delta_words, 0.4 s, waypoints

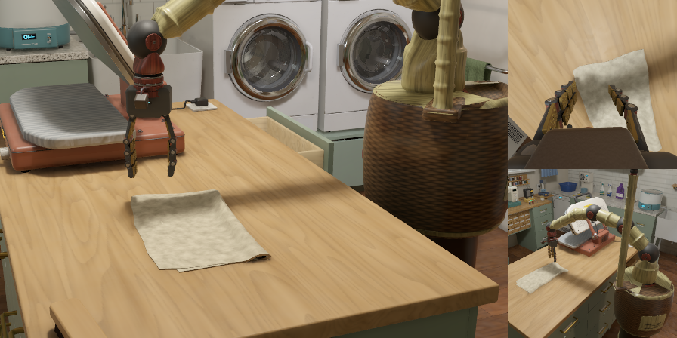R -221 520 1578, 0 100 0, 100 0 -2, 70. Camera 1505, 0 32 95, 100 0 0

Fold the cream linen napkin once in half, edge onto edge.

R right 5 up 2 near 4 ccw 5
